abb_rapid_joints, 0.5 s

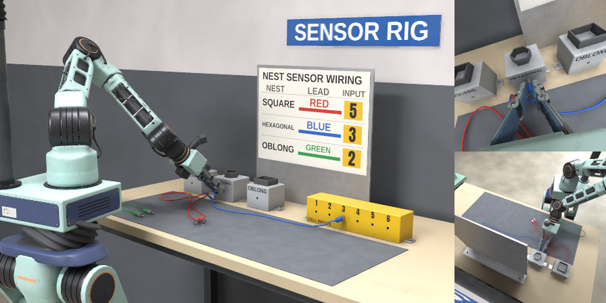R joints -41 58 -60 138 153 50 64, 532 -138 50, 71 -23 -66, -30 -95 1, 13. Torso joints 381. Base. Camera -1170 -1140 517, 86 48 -17, 49 -87 0
MoveAbsJ [-41.0,58.2,-60.1,138.2,153.4,50.2,63.6], vmax, fine, tool0;
g_MoveTo 12.7;
Set_torso [381.4];
Set_base [0.0,0.0,0.0];

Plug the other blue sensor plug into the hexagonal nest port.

MoveAbsJ [-42.2,59.9,-60.3,139.5,156.3,52.5,63.5], vmax, fine, tool0;
g_MoveTo 0.0;
Set_base [0.4,-0.2,0.0];
